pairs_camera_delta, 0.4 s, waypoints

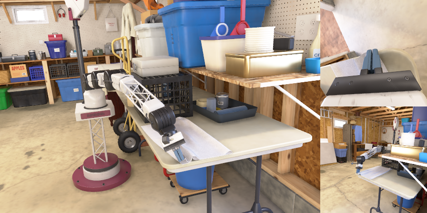R 87 221 1076, 42 90 -14, -90 43 4, 2. Camera 1270, -6 -96 -27

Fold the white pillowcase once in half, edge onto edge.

position x=-6 y=+4 z=+0 rotation rx=-0.2 ry=+0.1 rz=+0.0 grip=-1
